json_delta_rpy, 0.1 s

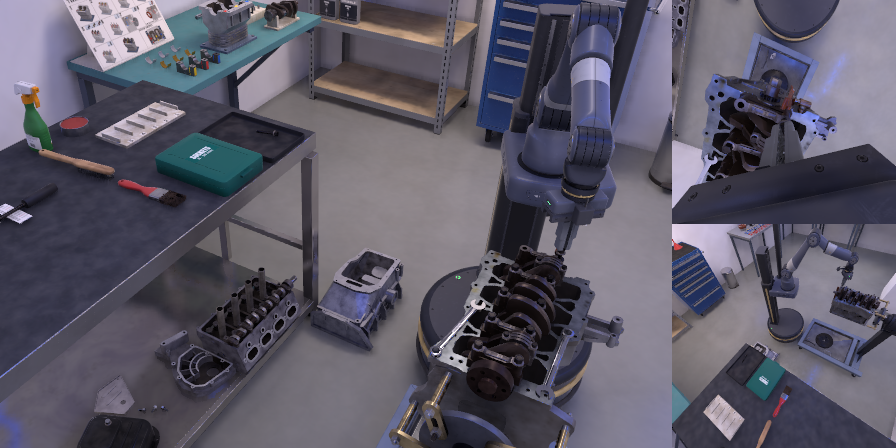R 598 -53 1040, 0 0 -100, -33 94 0, 6. Base. Camera 1714 -376 1864, -80 -10 -60, -14 99 2

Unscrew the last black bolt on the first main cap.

{"arm": {"position": {"x": -0.7, "y": 0.0, "z": -1.7}, "rotation": {"roll": 0.0, "pitch": -0.1, "yaw": -0.2}, "grip": 0.07}}
